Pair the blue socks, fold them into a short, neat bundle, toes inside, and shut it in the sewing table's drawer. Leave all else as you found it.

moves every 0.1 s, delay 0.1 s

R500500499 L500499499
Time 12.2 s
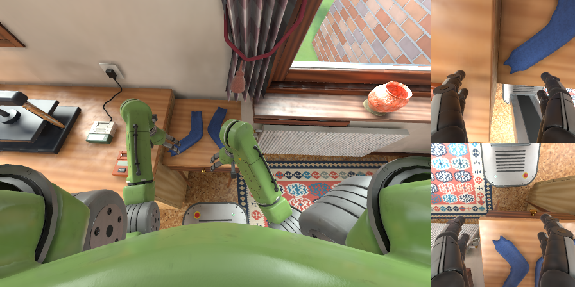C563 R515657303500600500400500498126t518426647i518574647m482574647r482426647e552623241 L441658322500600500600500502126t518574647i518426647m482426647r482574647e450613248

R500497499 L500497499
R500491499e500491500 L500491499e500492500
R500483499e500484500 L500483499e500484500
R500477499e500478500 L500477499e500479500
R501475500e500476500 L501476499e500477500
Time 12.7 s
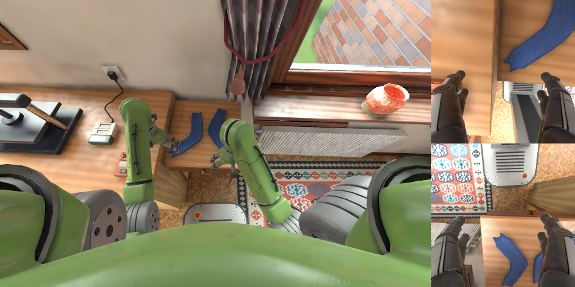C563 R515656303500600500400500498126t518426647i518574647m482574647r482426647e552623241 L441657322500600500600500502126t518574647i518426647m482426647r482574647e450613248

R501476500e500477500 L501476500e500477500
R500478499e500479500 L500478500e500478500
R500479499e500479500 L500479499e500479500
R500479500e500479500 L500479499e500479500
R500481499e500481500 L500481499e500480500
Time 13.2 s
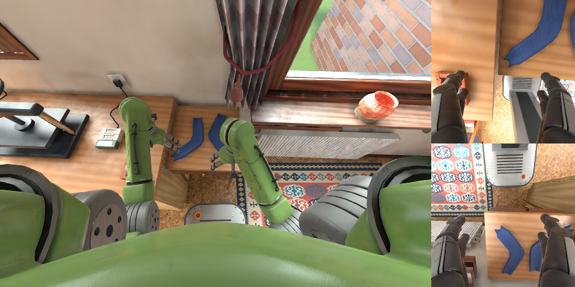C563 R516656303500600500400500498126t518426647i518574647m482574647r482426647e552623241 L441657322500600500600500502126t518574647i518426647m482426647r482574647e450613248

R500487499e501486499 L500487499e501484499
Re500494500 L500494499e500493499
hold
Re501500499 L500499500e500500500
hold
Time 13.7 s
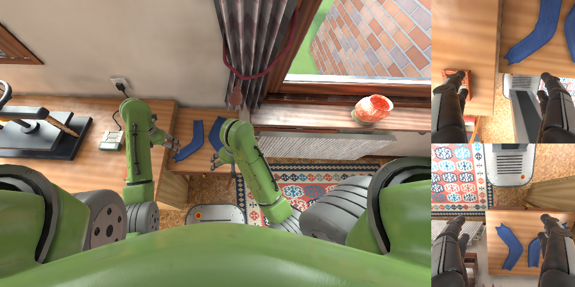C563 R515657303500600500400500498126t518426647i518574647m482574647r482426647e552622241 L441657322500600500600500502126t518574647i518426647m482426647r482574647e450612248

hold
R502500501 L502499499500503500500t500497500i500504500m500504500r500496500
R503501502500499500500 L503500500500505500500t500491500i500509500m500509500r500491500
R504502503500498500500 L504500501500508500500t500488500i500512500m500512500r500488500
R506503504500498500500 L505500501500511500500t500490500i500511500m500511500r500489500
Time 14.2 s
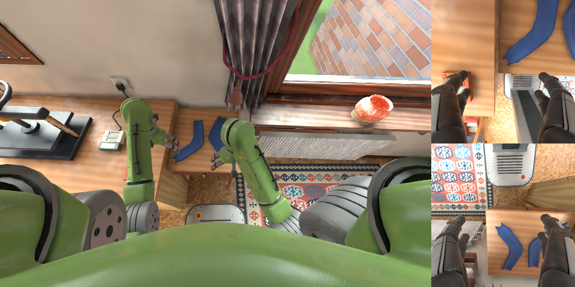C563 R516657304500600500400500497126t518426647i518574647m482574647r482426647e552622241 L442658322500600500600500497118t518567647i518433647m482433647r482567647e450612248

R508504506500498500500e500499499 L507501501500515500500t500493500i500511500m500511500r500489500
R508505507501497501500e500498499 L508501501500517500500t500494500i500511500m500511500r500489500
R508505507501497501500 L509500502500517500500t500495500i500511500m500511500r500489500
R509505507500497500500 L509501501500518500500t500494500i500511500m500511500r500489500
R509504507500497500500 L509501501500518500500t500493500i500511500m500511500r500489500
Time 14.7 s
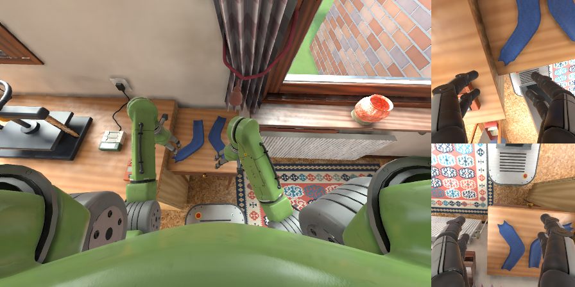C563 R520660307499600500400499492126t518426647i518574647m482574647r482426647e552622241 L446658323500600500594500467089t518555647i518450647m482450647r482550647e451614249

R509504507501497501500 L509501501500518500500t500492500i500511500m500511500r500489500
R509505507501496501500 L509501501500517499500t500491500i500512500m500512500r500488500
R509505507501496500500 L510501501500517499500t500491500i500510500m500510500r500490500
R510505507501497500500 L510502501501518500500t500491500i500505500m500505500r500495500
R509505507501497501500 L510502501501518500500t500490500i500503500m500503500r500497500
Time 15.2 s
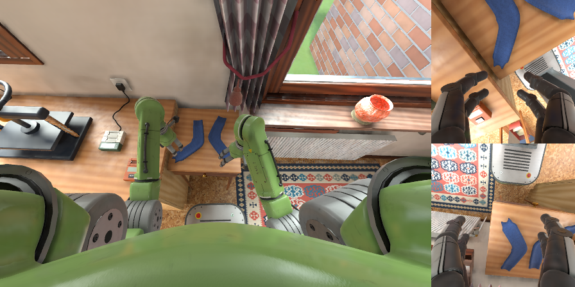C563 R526663312498600501401498485126t518426647i518574647m482574647r482426647e551624242 L451659324500600500576500435058t518541647i518467647m482467647r482533647e451616250

R509505507501496501500 L510501501500518500500t500497500i500506499m500506499r500494499
R509505507501496501500 L509502501500517500500t500487497i500522494m500522494r500478494
R509504507501496501500 L510502501500517500500t500496500i500500499m500500499r500500499
R509504507501496501500 L510502502500518500500i500494501m500494501r500506501
R510504507501496501500 L510502501500518500500t500502501
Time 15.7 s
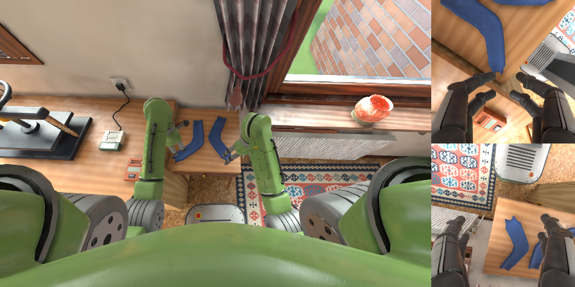C563 R531666317495600502403496477126t518426647i518574647m482574647r482426647e550625243 L456661325500600500549500413041t518531647i518474645m482474645r482526645e452618251

R509504506501496501500 L511502500500518499500
R510503506501496501500 L511502500500518499500
R510503507501495501500 L511502501500517500500
R511502507501495501500 L511503501500517500500
R511502506502495501500 L511503501500518500500
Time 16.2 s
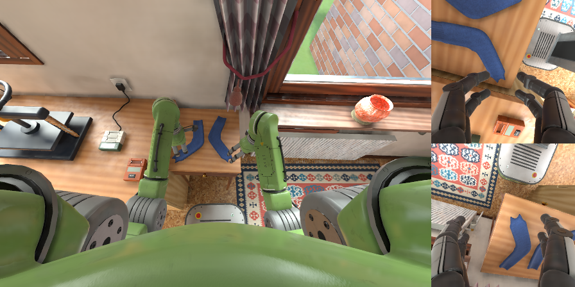C563 R536668320493600502405494469126t518426647i518574647m482574647r482426647e550626245 L462662326500600500521500402046t518531647i518469646m482469646r482531646e452619252

R511501506502495501500 L511503501500518500500
R510500505502494502500 L512503500500517500500
R510499505502494502500e500495502 L512503500500517500500
R510499505501495502500e500494500 L512503500500518499500e502508504
R509500504502495502500e500499503 L512503500500518499500e501506503
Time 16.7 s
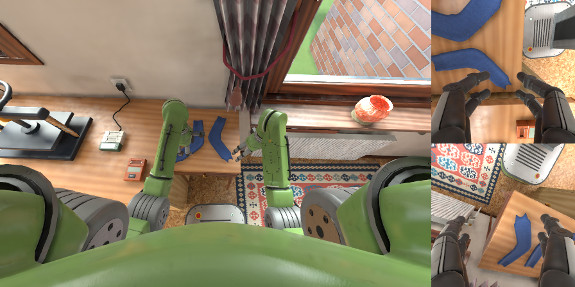C563 R542669324489599504410491458126t518426647i518574647m482574647r482426647e550625247 L469665327500600499483499401046t518531647i518469646m482469646r482531646e453622255

R509500504502495501500 L512503501500518500500
R509498505502495501500 L513503501500517500500
R509499505502495502500 L512503501501517500500
R509499504503495502500 L512504501500518500500
R508499503503495502500 L513504501500518500500
